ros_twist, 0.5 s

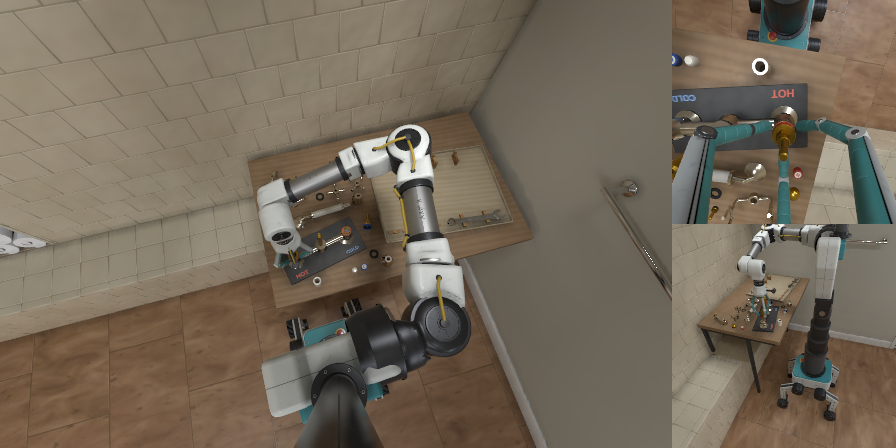R 362 33 862, 0 0 -100, 40 92 0, 39, tips 0 -26 199, 22 13 199, -23 13 199. Base. Camera 56 -22 1865, 34 -11 -93, -30 -95 0

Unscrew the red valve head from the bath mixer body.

twist: {linear: {x: 0.000, y: -0.001, z: 0.002}, angular: {x: 0.00, y: -0.01, z: -2.10}}
gripper: {position: 0.039}
thumb: {thumb_x: 0.000, thumb_y: 0.000, thumb_z: 0.000}
index: {index_x: 0.000, index_y: 0.000, index_z: 0.000}
middle: {middle_x: 0.000, middle_y: 0.000, middle_z: 0.000}
cmd_vel: {linear: {x: 0.000, y: 0.000}, angular: {z: 0.000}}
